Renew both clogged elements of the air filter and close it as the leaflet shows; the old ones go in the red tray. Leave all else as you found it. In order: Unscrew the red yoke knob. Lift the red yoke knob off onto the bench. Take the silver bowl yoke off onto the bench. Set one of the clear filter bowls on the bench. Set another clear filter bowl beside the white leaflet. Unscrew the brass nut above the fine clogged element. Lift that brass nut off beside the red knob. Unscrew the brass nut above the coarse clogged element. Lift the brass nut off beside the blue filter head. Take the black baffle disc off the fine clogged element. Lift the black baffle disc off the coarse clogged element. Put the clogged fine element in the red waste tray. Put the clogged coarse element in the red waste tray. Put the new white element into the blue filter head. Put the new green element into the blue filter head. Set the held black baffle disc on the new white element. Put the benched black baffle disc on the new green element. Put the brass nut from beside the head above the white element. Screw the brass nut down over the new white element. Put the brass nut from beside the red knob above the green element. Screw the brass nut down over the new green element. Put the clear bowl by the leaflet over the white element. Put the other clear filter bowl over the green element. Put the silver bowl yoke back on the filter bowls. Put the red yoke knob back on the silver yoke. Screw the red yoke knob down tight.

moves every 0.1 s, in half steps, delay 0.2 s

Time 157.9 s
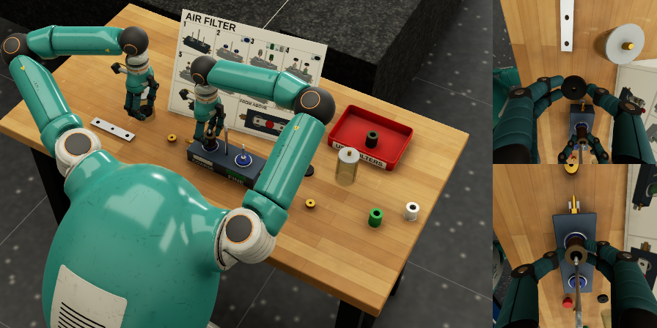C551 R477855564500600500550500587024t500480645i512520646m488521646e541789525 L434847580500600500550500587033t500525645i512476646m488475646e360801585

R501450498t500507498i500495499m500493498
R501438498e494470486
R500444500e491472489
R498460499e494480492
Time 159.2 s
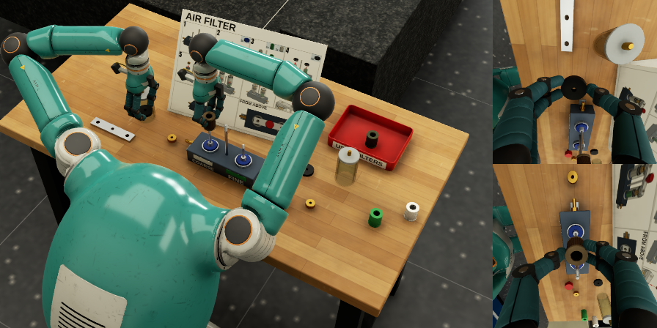C551 R478835563500600500550500587023t500480645i512520646m488521646e539780520 L434847580500600500550500587033t500525645i512476646m488475646e360801585

R579480481e554498456
R598504476e567508446
R605514472
R606522475
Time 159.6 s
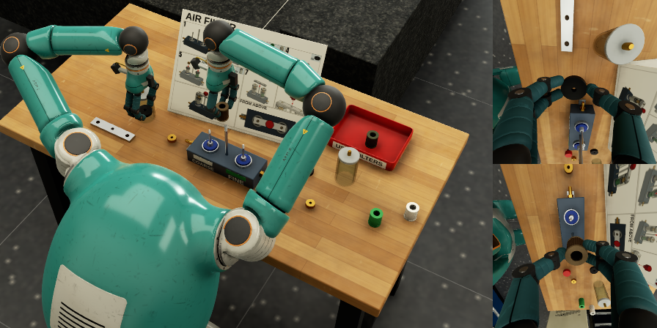C551 R492826560500600500550500587023t500480645i512520646m488521646e550779510 L434847580500600500550500587033t500525645i512476646m488475646e360801585

R605524479
R607524488
R609524494
R608524505e535522456
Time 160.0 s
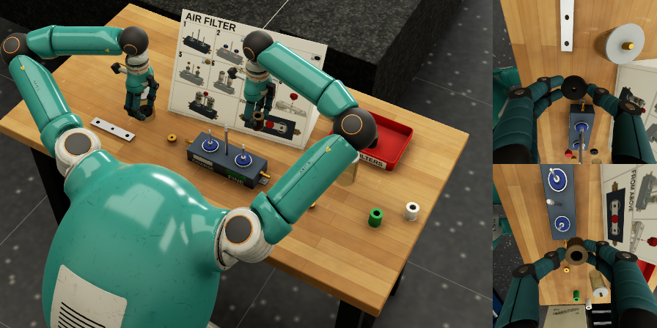C551 R515831555500600500550500587023t500480645i512520646m488521646e565786498 L434847580500600500550500587033t500525645i512476646m488475646e360801585

R607522515
R605522525
R607524534
R602526543t500509497i500494498m500492498
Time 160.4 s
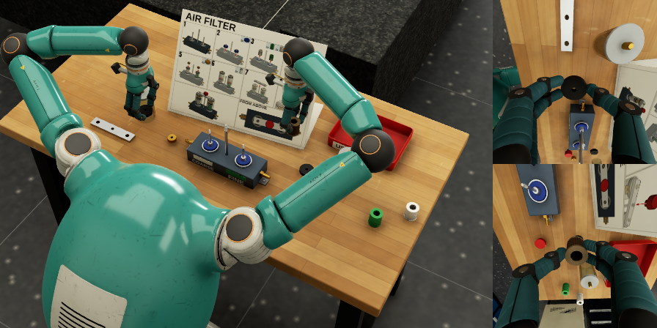C551 R538836557500600500550500587023t500480645i512520646m488521646e571791491 L434847580500600500550500587033t500525645i512476646m488475646e360801585

R595528551t500508497
R591528558t500509497m500491498e490518539
R590526562t500510496i500493498m500490497e482516549
R585532564t500511496i500492498
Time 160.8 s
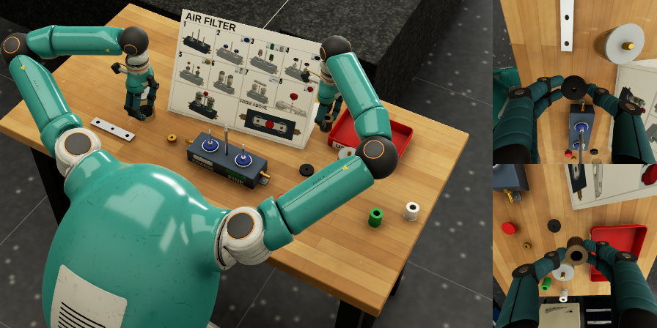C551 R559842567500600500550501587023t500480645i512519646m488521646e571796496 L434847580500600500550500587033t500525645i512476646m488475646e360801585

R577544560
R556568543
R532586525
R513584511
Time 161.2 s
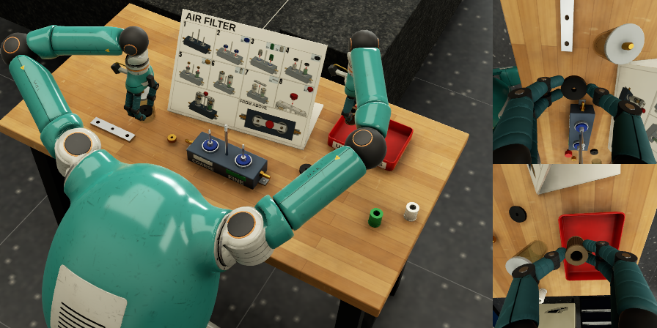C551 R577850580500600499550501587023t500480645i512519646m488520646e567803507 L434847580500600500550500587033t500525645i512476646m488475646e360801585

R501566503t500509497i500494498m500491497e509524499
R497544501t500507498i500495499m500493498
R497528501t500505498i500496499m500495498
R497514501500502500500t500502500i500499500m500498500
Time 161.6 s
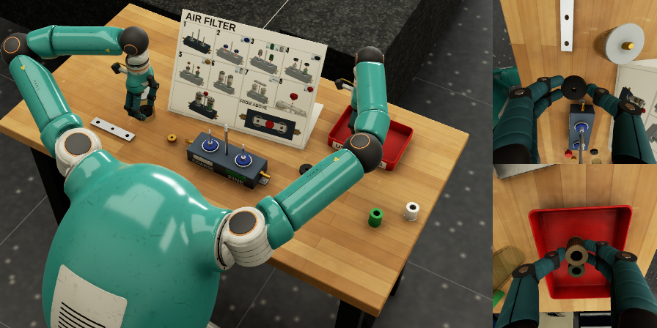C551 R579866582500600500550500587023t500480645i512519646m488520646e568810508 L434847580500600500550500587033t500525645i512476646m488475646e360801585

Rt500499500i500501500m500501500
Rt500498500i500502500m500502500
Rt500497500i500503500m500503500
Rt500496500i500504500m500504500
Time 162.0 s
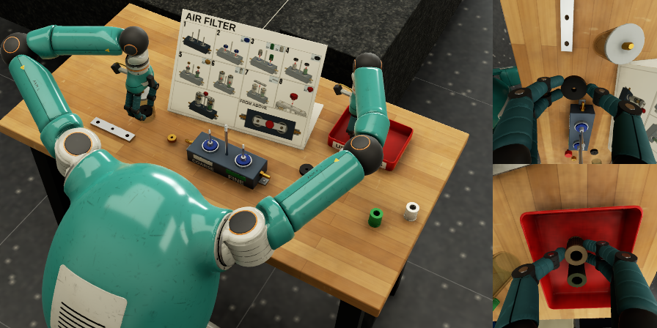C551 R579869582500600500550500586025t500478646i512520647m488521647e569811508 L434847580500600500550500587033t500525645i512476646m488475646e360801585

R500500500t500489500i500511500m500511500
hold
Ri500508500m500507500
Rt500497500
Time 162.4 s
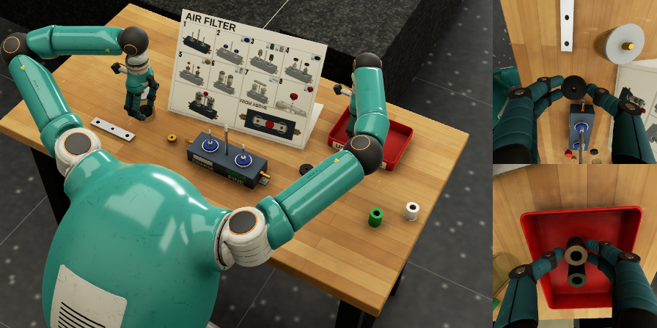C551 R579869582500600500550500586044t500469646i512529647m488530647e569811508 L434847580500600500550500587033t500525645i512476646m488475646e360801585

hold
hold
R500498500
R500490500
R500478500
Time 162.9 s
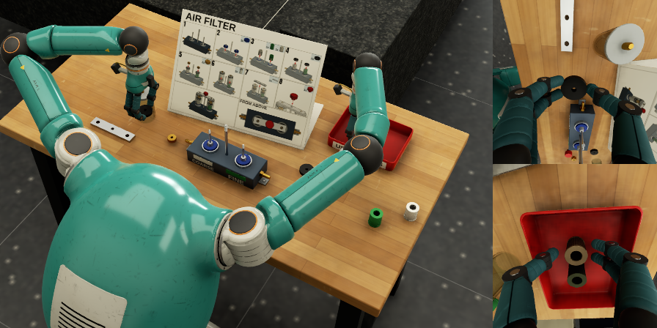C551 R579869582500600500550500586049t500466645i512533647m488533647e569811508 L434847580500600500550500587033t500525645i512476646m488475646e360801585

R498464499
R498456499
R499458502
R501470503
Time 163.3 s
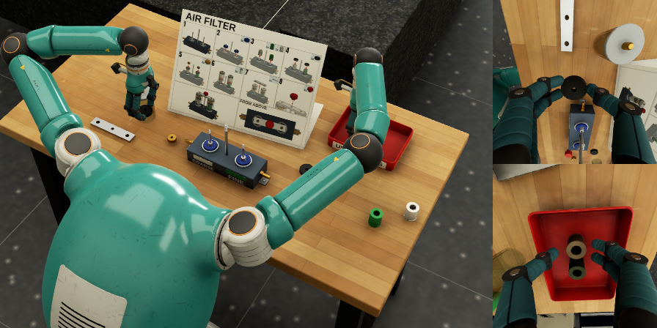C551 R579861582500600500550500586049t500466645i512533647m488533647e568808508 L434847580500600500550500587033t500525645i512476646m488475646e360801585

R499486502
R500494500
hold
R500500500
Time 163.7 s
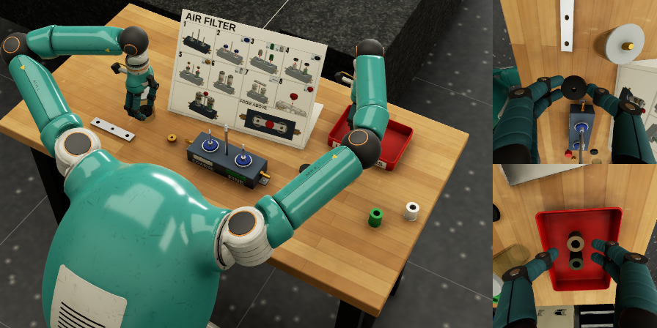C551 R579858582500600500550500586049t500466645i512533647m488533647e567806509 L434847580500600500550500587033t500525645i512476646m488475646e360801585

R501502498
R507502485
R516500469
R525500447e530488444
R531500428
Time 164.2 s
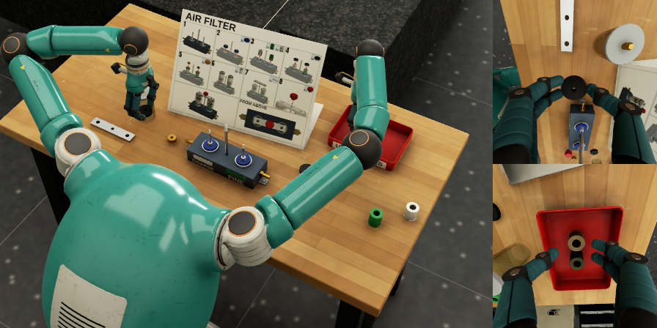C551 R580858580500600500550500586049t500466645i512533647m488533647e569806505 L434847580500600500550500587033t500525645i512476646m488475646e360801585

R537500411
R537502403
R538502401
R538504401
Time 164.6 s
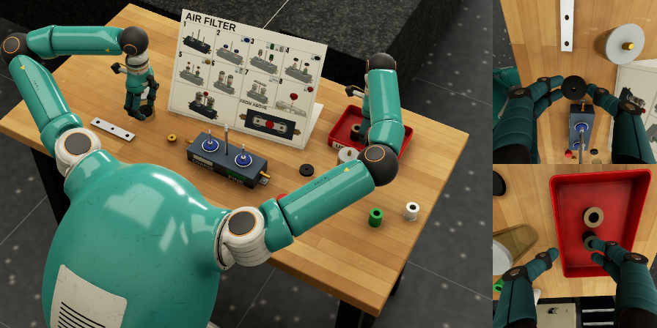C551 R587858564501600500550500586049t500466645i512533647m488533647e578804487 L434847580500600500550500587033t500525645i512476646m488475646e360801585

R540504399
R540502399
R543502398
R544502401
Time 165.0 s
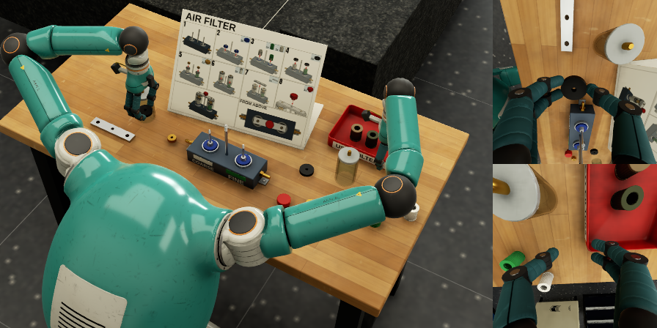C551 R596859543501600500550499586049t500466645i512533647m488533647e582805467 L434847580500600500550500587033t500525645i512476646m488475646e360801585

R540504406
R535504415
R526502437
R515500459500498500500
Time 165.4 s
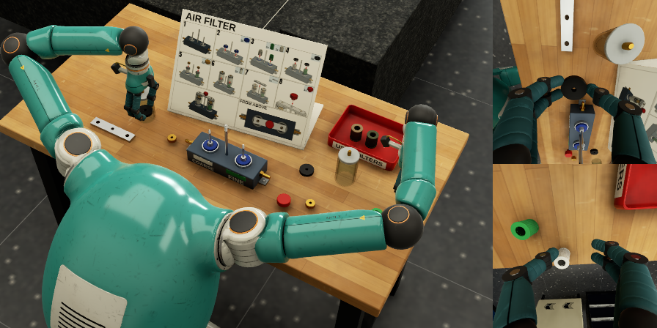C551 R605859522500600500550499586049t500466645i512533647m488533647e581805449 L434847580500600500550500587033t500525645i512476646m488475646e360801585

R506500481
R502500494
hold
hold
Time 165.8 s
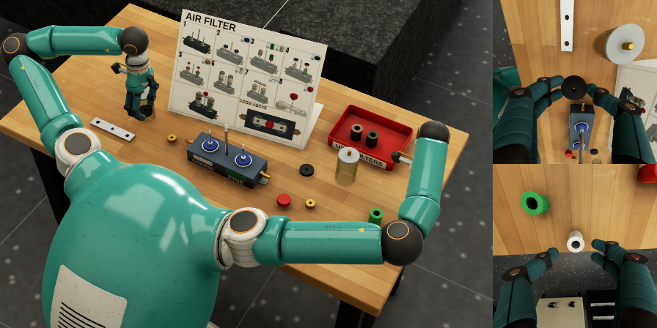C551 R608859514500600500550499587049t500466645i512533647m488533647e580805445 L434847580500600500550500587033t500525645i512476646m488475646e360801585

R503514499
R504528499
R504538499
R503540499t500504500i500496500m500496500
R501534498t500512500i500488500m500488500
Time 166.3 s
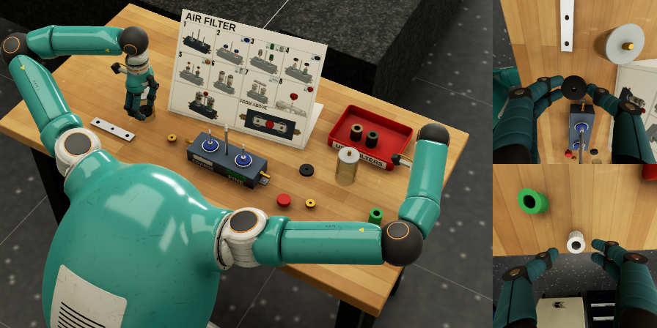C551 R609863514500600500550500587049t500466645i512533647m488533647e580805445 L434847580500600500550500587033t500525645i512476646m488475646e360801585

R500524500t500512500i500488500m500488500
R500512500t500512500i500488500m500488500
Rt500503499i500498499m500497499
R500500500t500507498i500495499m500495499
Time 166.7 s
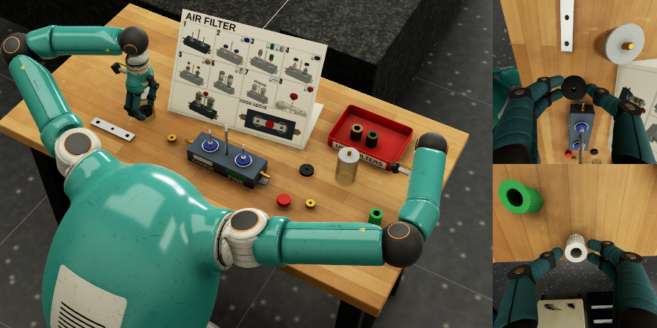C551 R609870514500600500550500587029t500477646i512523647m488523647e581806445 L434847580500600500550500587033t500525645i512476646m488475646e360801585

R500498500t500510496i500492497m500493497
R500490500t500511496i500491497
R500476500i500490497m500492497
R500462500m500492498
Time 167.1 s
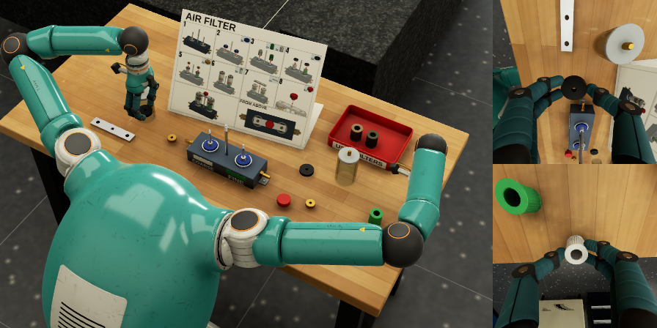C551 R609870514500600500550500587022t500480645i512521646m488519646e581806445 L434847580500600500550500587033t500525645i512476646m488475646e360801585

R500454500t500507498i500493498m500494499
R500460500
R500470500
R500484500
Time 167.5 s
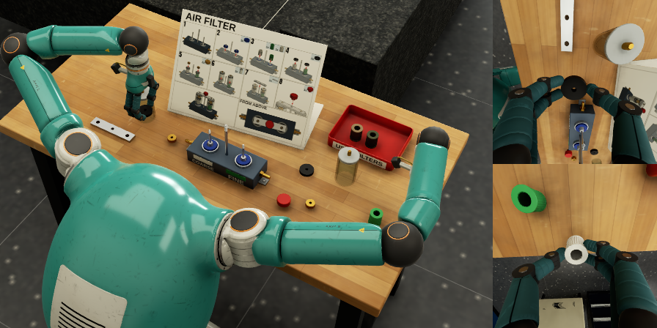C551 R609861514501600500550499587022t500480645i512520646m488519646e580805445 L434847580500600500550500587033t500525645i512476646m488475646e360801585

hold
hold
R500500500
R498498499
R491486503
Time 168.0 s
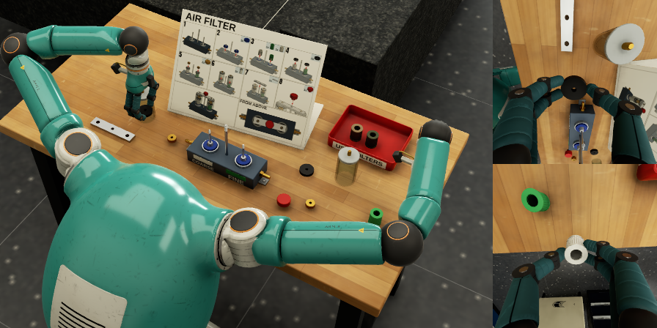C551 R609858514500600500550500587022t500480645i512520646m488519646e580805445 L434847580500600500550500587033t500525645i512476646m488475646e360801585

R479470508
R452462520e498486508
R427462532
R408464538
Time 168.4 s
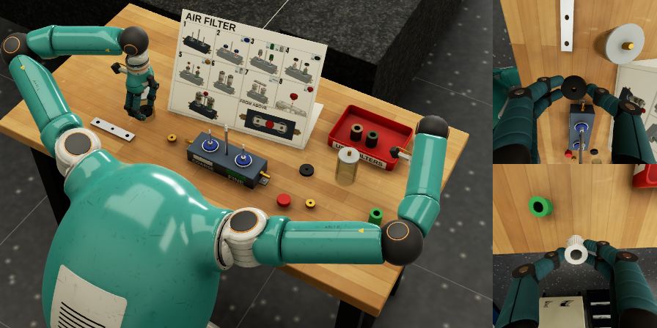C551 R603853516500600500550499587022t500480645i512520646m488519646e580803445 L434847580500600500550500587033t500525645i512476646m488475646e360801585

R401470540
R396470543
R394470544t500509497i500492498m500493498
R392470543499500502500t500508498i500493499m500494498e499478550
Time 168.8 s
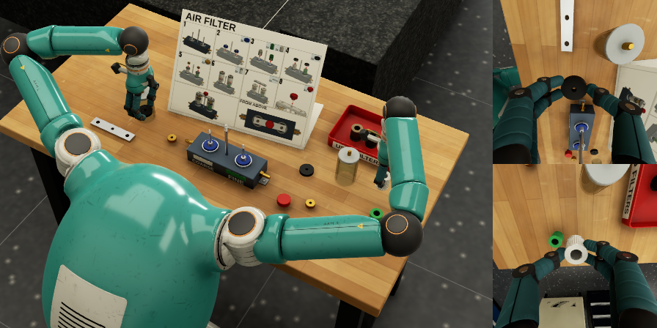C551 R583846524501600500550499587022t500480645i512520646m488519646e580801450 L434847580500600500550500587033t500525645i512476646m488475646e360801585

R393472542
R394474542i500493498
R396476543t500508497
R394474542
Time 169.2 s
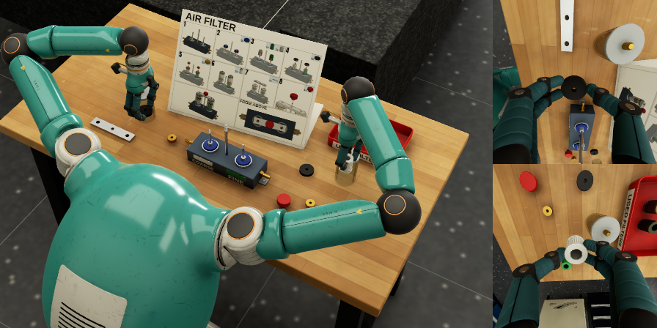C551 R559840533501600500550500587022t500480645i512520647m488518646e580797463 L434847580500600500550500587033t500525645i512476646m488475646e360801585

R391474541
R391474541e473468580
R393472540e464464581
R395472540e458466579
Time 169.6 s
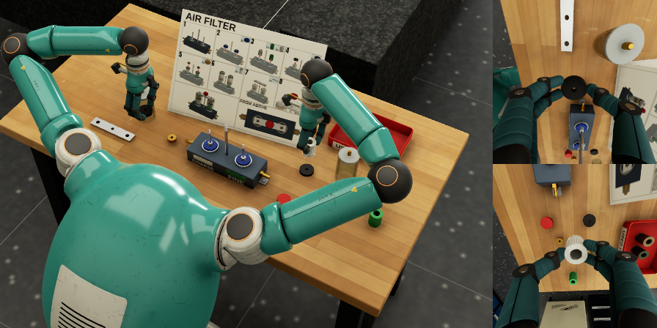C551 R536835541501600500550500587022t500480645i512520647m488518646e575791480 L434847580500600500550500587033t500525645i512476646m488475646e360801585

R395476540e452468579
R396476543e443470581
R396476545e435470578
R394478544
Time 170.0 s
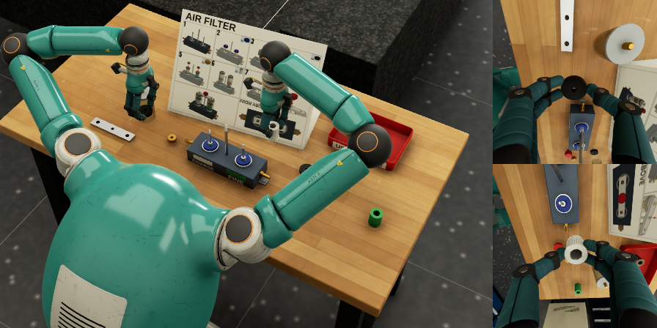C551 R513829550501600500550500587022t500480645i512520647m488518646e564784497 L434847580500600500550500587033t500525645i512476646m488475646e360801585

R393478540
R398492537t500509497
R407508536t500508498
R426534529t500509497e446502544
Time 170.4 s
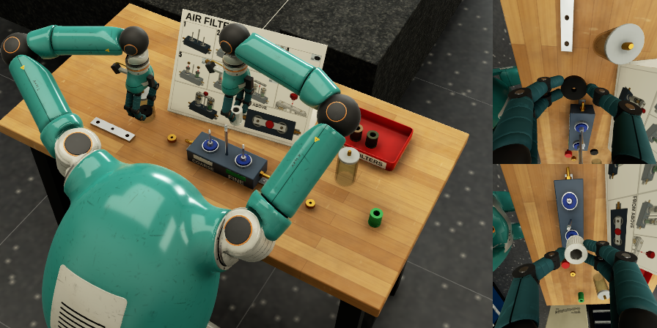C551 R490825558501600500550500587022t500480645i512520647m488518646e548779513 L434847580500600500550500587033t500525645i512476646m488475646e360801585

R445554520t500508498e464510533
R470568509t500509497i500492498m500493498
R489572503t500508497i500493498m500494498
R499572502
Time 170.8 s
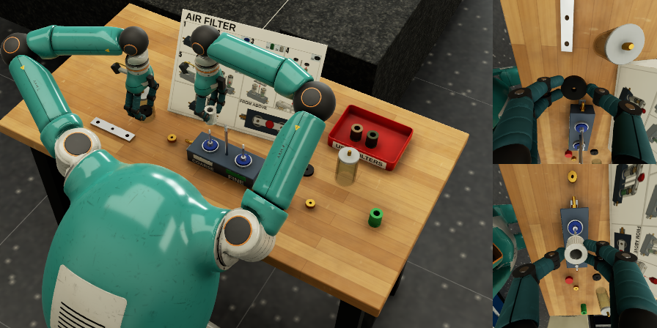C551 R478835563501600500550500587022t500480645i512520647m488518646e539781521 L434847580500600500550500587033t500525645i512476646m488475646e360801585

R501568503
R500560500
R500548500
R500536500e503512505
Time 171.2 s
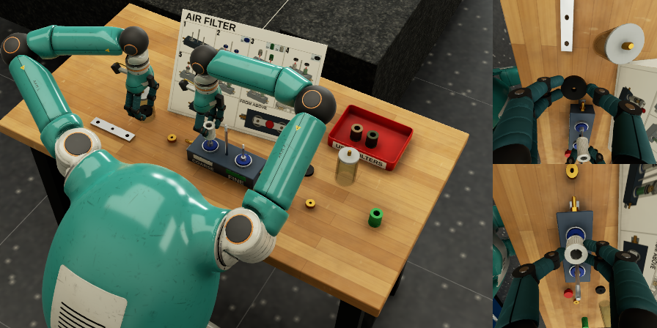C551 R478850563500600500550500587022t500480645i512520647m488518646e541788524 L434847580500600500550500587033t500525645i512476646m488475646e360801585

R500526500e501506503
R498512499e499502502
hold
R501502498
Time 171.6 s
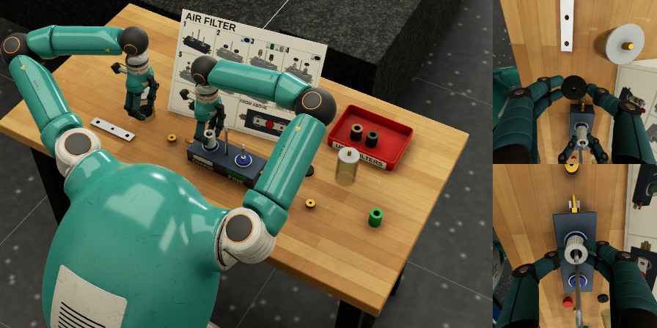C551 R478856563500600500550500587022t500480645i512520647m488518646e541790525 L434847580500600500550500587033t500525645i512476646m488475646e360801585

hold
Rt500506498i500494498m500495498
Rt500502499i500498499m500498499
R499500502t500499500i500501500m500501500
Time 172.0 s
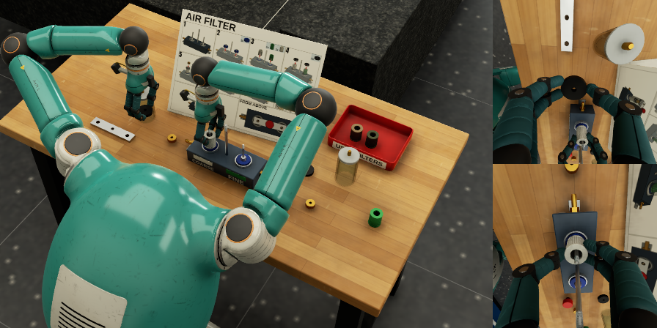C551 R478856563500600500550500587022t500480645i512520647m488519646e541790525 L434847580500600500550500587033t500525645i512476646m488475646e360801585

Rt500498500i500502500m500502500
Rt500497500i500503500m500503500
Rt500496500i500504500m500504500
Rt500488500i500511500m500512500
hold
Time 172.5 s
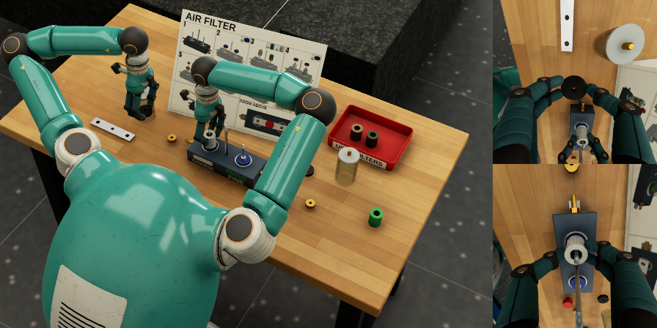C551 R478856563500600500550500587028t500477645i512523647m488521646e541790525 L434847580500600500550500587033t500525645i512476646m488475646e360801585

hold
hold
hold
hold
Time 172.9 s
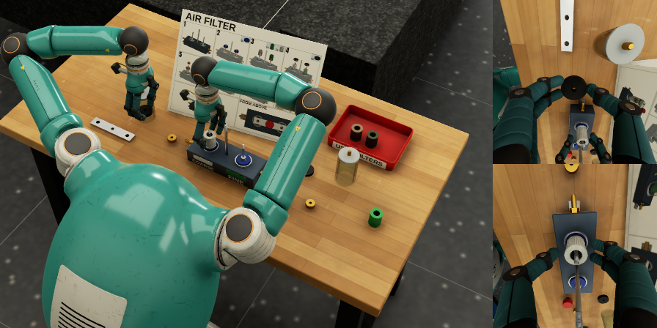C551 R478856563500600500550500587049t500466645i512533647m488532646e541790525 L434847580500600500550500587033t500525645i512476646m488475646e360801585

R500498500
R500482500
R504468499
R523466488
R547474477
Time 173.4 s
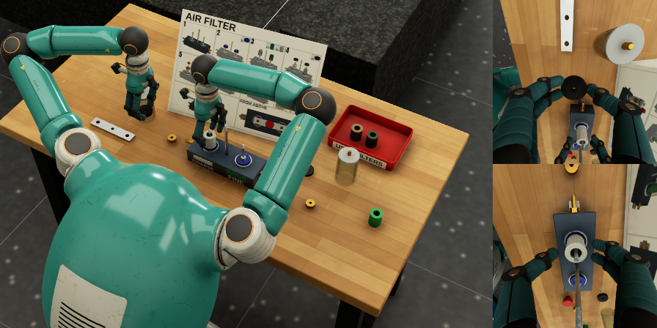C551 R478852563500600500550500587050t500466645i512533647m488533646e541789524 L434847580500600500550500587033t500525645i512476646m488475646e360801585

R575488463
R590504453e575502434
R598510447e579506422
R599512445e576514417
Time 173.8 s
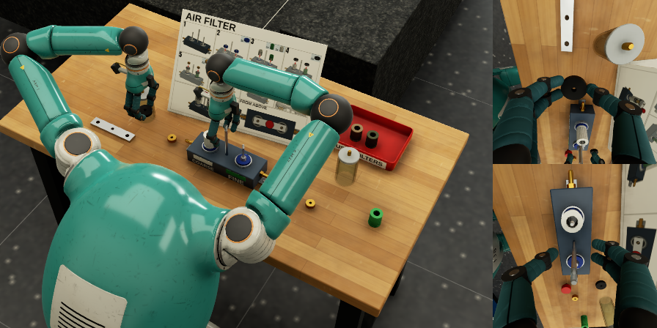C551 R492850556500600500550500587050t500466645i512533647m488533646e554788514 L434847580500600500550500587033t500525645i512476646m488475646e360801585

R601512446e570516411
R603512446e564518405
R604510449e557520399
R604510449e546522399
